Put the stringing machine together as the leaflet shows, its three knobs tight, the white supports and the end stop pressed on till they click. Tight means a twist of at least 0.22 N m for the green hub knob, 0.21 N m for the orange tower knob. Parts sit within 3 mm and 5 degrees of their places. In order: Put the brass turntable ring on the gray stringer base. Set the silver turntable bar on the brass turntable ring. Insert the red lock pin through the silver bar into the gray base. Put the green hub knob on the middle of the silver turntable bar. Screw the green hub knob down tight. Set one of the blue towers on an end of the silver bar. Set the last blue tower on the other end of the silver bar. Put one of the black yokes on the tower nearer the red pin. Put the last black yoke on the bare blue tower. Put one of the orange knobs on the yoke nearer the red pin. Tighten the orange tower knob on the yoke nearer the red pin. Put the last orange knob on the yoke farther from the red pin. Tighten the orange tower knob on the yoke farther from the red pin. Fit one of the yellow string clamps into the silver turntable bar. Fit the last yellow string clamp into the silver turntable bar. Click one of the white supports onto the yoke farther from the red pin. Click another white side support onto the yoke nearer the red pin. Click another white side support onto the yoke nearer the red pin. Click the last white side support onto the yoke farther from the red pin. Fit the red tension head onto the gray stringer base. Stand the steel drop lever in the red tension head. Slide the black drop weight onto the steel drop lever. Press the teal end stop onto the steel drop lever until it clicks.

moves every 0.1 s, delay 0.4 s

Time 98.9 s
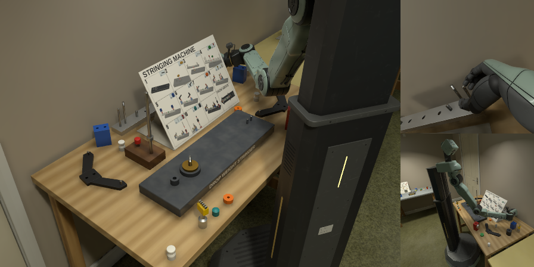C536 R489711642425546452445497583036t519529649i531584650m508584650r487548580e566677562

hold
R500499500t500501500
R501499501t500504500i500496500m500496500
R502499501t500505500i500495500
R502499501t500505500i500495500m500495500
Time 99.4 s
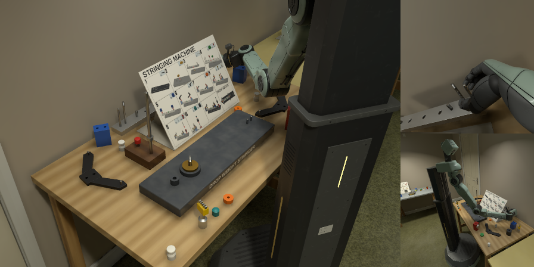C536 R489711641425546452445497583036t519529649i531584650m508584650r487548580e565677561

Rt500504500i500495500m500495500
R500499500t500504500i500495500m500495500
Rt500504500i500495500m500495500
Rt500504500i500495500m500495500
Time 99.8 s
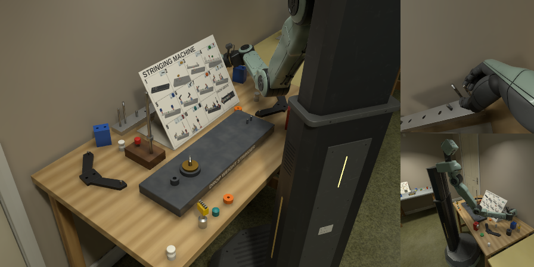C536 R489711642425546452445497583028t520533649i531580650m508580650r487548580e566677561

Rt500504500i500495500m500495500
Rt500504500i500495500m500495500
Rt500504500i500495500m500495500
Rt500504500i500494500m500495500
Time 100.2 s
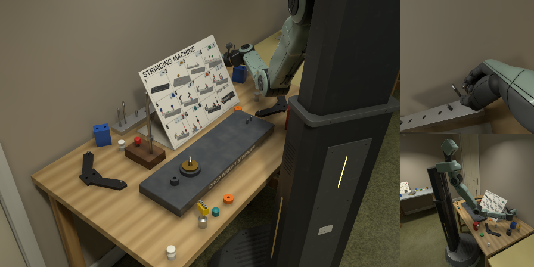C536 R489711642425546452445497583015t520538649i531573650m508573650r487548580e566677561

Rt500504500i500494500m500495500
Rt499504500m500495500
Rt499504500m500500499
Rt500505500m500501499
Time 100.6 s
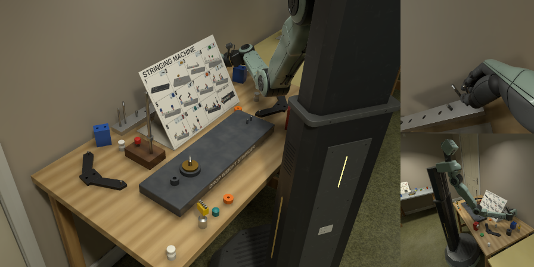C536 R489711642425546452445497583004t520543649i531566650m508567650r487548580e566677561

Rt501507498i499496499m499495498r500500499
Rt502514494i498492497m499489496r500500496
Rt502521491i497488495m499486494
Rt502521491r500500496
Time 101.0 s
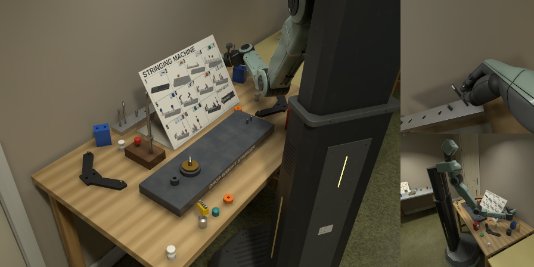C536 R489711642425546452445497583000t519547649i531562650m509566650r487548580e566677561

Rt503522491m498488494r500500497
Rt503523491i497489496m497487494r500500497
Rr500501497
Rm499487493r500501497
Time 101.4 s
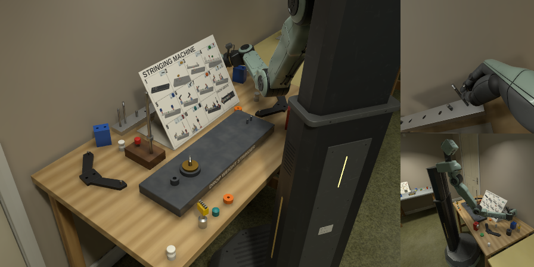C536 R489711641425546452445497583000t519549648i530560649m509563650r487549576e566677561

hold
Rt504523490i498489495r500501497
R502500501
R503500502
R505500505501500499500r500501498
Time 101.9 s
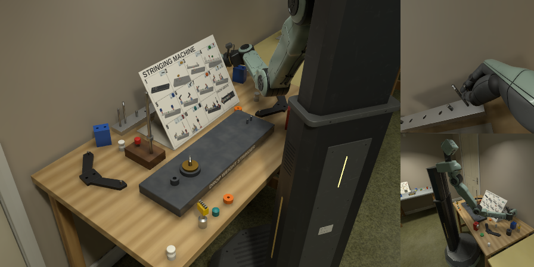C536 R489711641425546452445497583000t519549648i530560650m507563650r487549572e565677562

R506500507
R508499509502500498500
R510499511502500498500
R511499512502500498500
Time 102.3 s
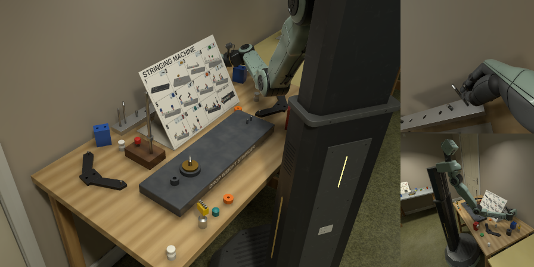C536 R489711642426546452444497583000t519549648i531559649m508562650r487550569e566677562

R511499512502500497500
R510500511502500497500
R510500511502500497500
R510499512502500497500
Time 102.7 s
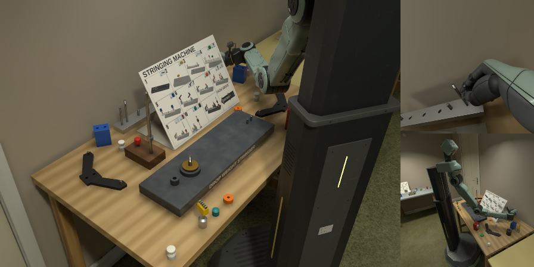C536 R492711644427549452443496582000t519549648i531559649m508562650r487551567e566675565

R511499513502500497500
R511499513502500497500
R511499513502500497500
R510499512
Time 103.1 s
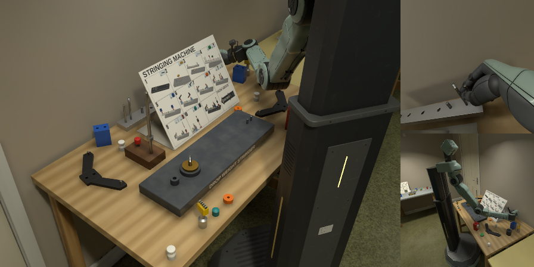C536 R495711647429552453443497582000t519549648i531559649m508562650r487551567e567674567

R510499511501500497500
R509499510
R508499509502500498500
R506499507
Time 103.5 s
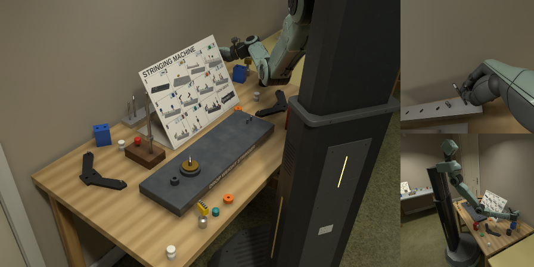C536 R499711652432556454442497581000t519550648i531559649m508562650r487551567e568671571

R504499505
hold
hold
hold
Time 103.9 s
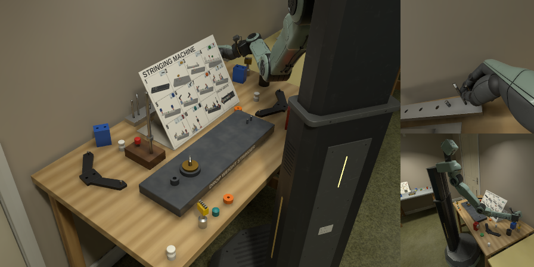C536 R502711655433559454441497581000t519550648i531559649m508563650r487551567e568669574

R502499503
R503499505500501499500
R506499506501501498500
R508499508501501497500
R510499510501501497500
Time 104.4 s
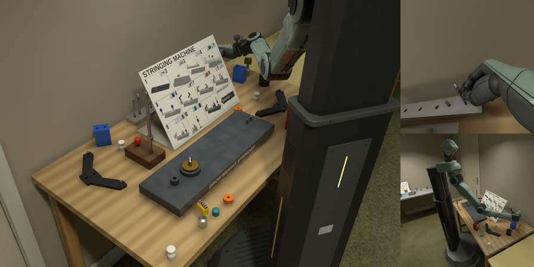C536 R502711656434559454441497581000t519550648i531559649m508562650r487551567e569668575

R512499513502501497500i497491496
R514499514502502496500i497490496
R514499515502502496500
R514499514502502496500
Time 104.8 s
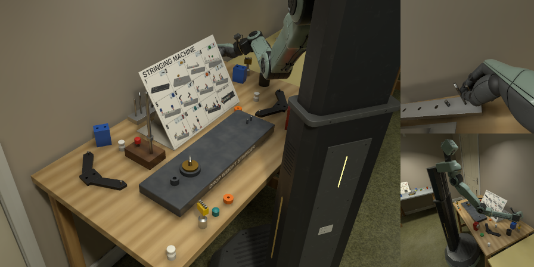C536 R504711658435562455442498581000t519550648i531559649m508563650r487551567e569667576

R514499514502502496500
R514500513502501496500
R514500513502501496500
R514499514502502495500
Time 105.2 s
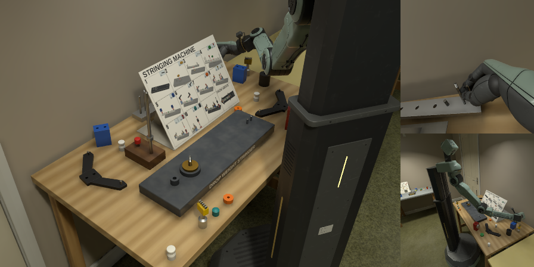C536 R509711663437566458444499583000t519550648i530558649m508563650r487551567e570665579

R514498514502503495500
R514498514502503496500
R514498514502503496500
R514498514502503496500
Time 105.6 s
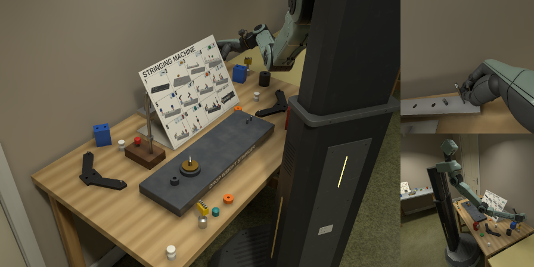C536 R514711667440569460445499583000t519550648i530558649m508563651r487551567e571663581

R513499513502503496500
R513498513502504496500
R514498514502504496500
R514498515502504496500
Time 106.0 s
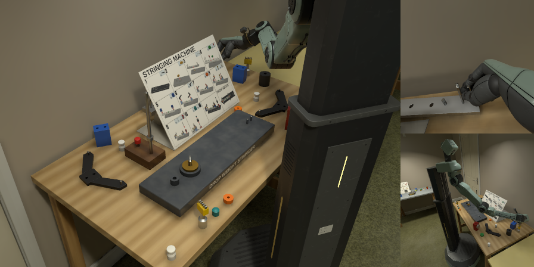C536 R519711672442574465448500585000t518550648i530558649m508563651r487551567e573661583

R514498515502505496500
R514499513502505496500
R514499513502505496500
R513499513502505496500
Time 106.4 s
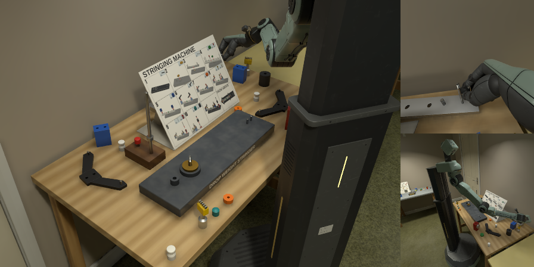C536 R523711676445577469452501588000t518550647i530558649m508563651r487551567e574660584

R513498513502505496500
R514498513502506496500
R514498513501506496500
R513498512501505496500
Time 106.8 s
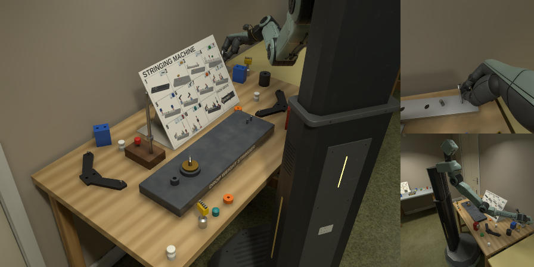C536 R528711681447581475458501591000t517550647i530557649m508563651r487551567e575659585

R514498513502505496500
R513498513502505497500
R514498514501505497500t504521491
R514498514501505497500
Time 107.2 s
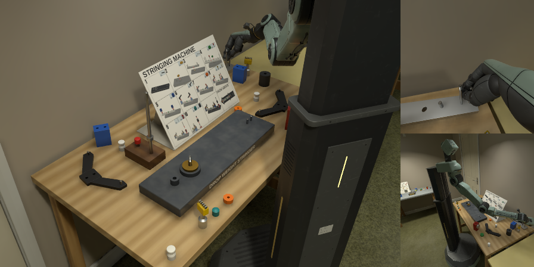C536 R533711686450584481465501594000t518551647i530557649m508562650r487551567e575659585

R513498514501506497500
R513498514501506497500
R514499514501505497500
R514499514501505497500
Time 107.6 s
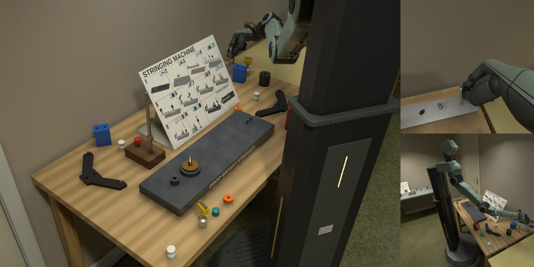C536 R538711691452587485472501596000t518551647i530557649m508562650r487551567e576658586

R514499513501505497500
R514499513501505497500
R513499512501505497500
R512499513501505497500
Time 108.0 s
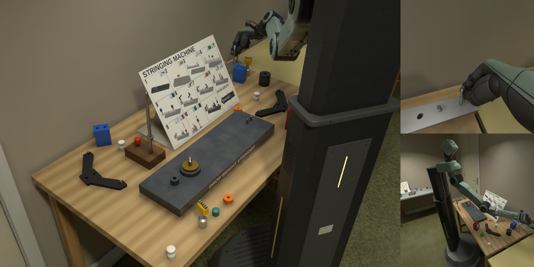C536 R543711697454588490479500598000t518551647i530557649m508562650r487551567e577656588

R512499513500505497500
R511499512500504497500
R509499509500503498500
R507498507501503498500
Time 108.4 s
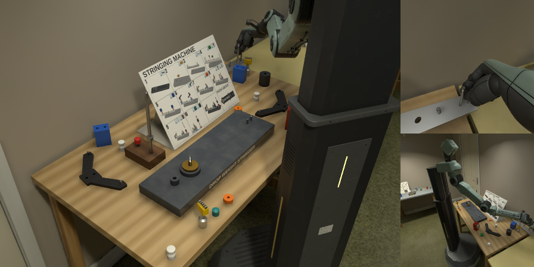C536 R547712701457590494486500599000t518551647i530557649m508562650r487551567e577653590

R505498505
hold
hold
hold
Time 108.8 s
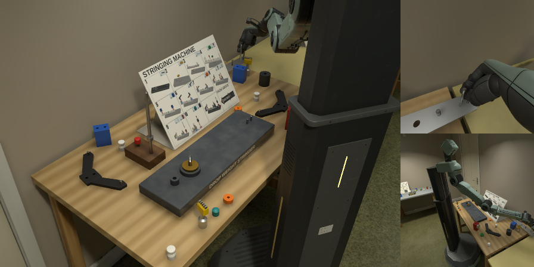C536 R551712705460591497492500600000t518551647i530557649m508562650r487551567e578650592

R500500500
hold
hold
hold
R500500500
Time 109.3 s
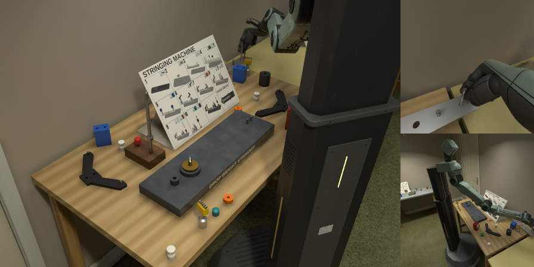C536 R551712706460592498493500600000t518551647i530557649m508562650r487551567e578650592

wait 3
Rt504520492m499489494
Rt502510497i499496498m500495497
Rt500499500i500501500m500499500
Rm500501500
hold
Rt500499500i500500499
Rt500498500i500501500m500501500
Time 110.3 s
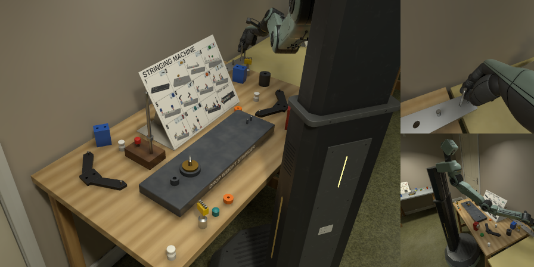C536 R551712706460592498493499600000t518551647i531559649m508562650r487551567e578650592

Rt500493500i501507501m500506500r500499501
Rt501486501i500512501m500510500r500498506
Rt502479502i500516501m500512500r500498509
Rt503478502i500511500r500498508
Rt504480502i500506500r500499506
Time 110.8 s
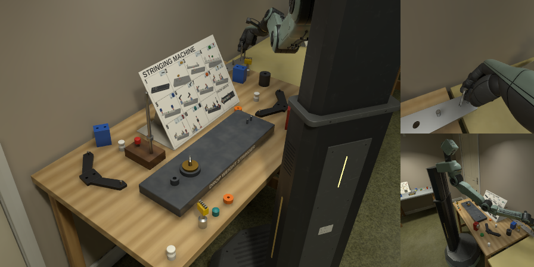C536 R551712706460592497493500600000t518550647i531560649m508564650r487551567e578650592

Rt505484502
Rt506488502r500500502
hold
R498499499t506494501
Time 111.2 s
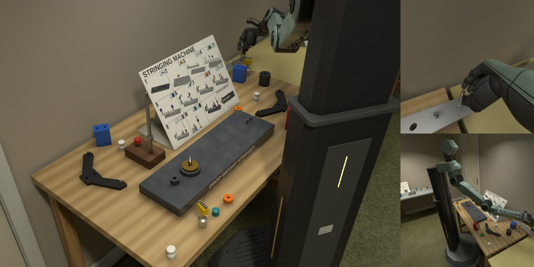C536 R552711706461592498493499600023t516534647i531576650m508577650r487548577e578650593

R499496500t505496501
R499492501t505498501
R499489500500499499500t504500501
R499487500500499498500t504502501
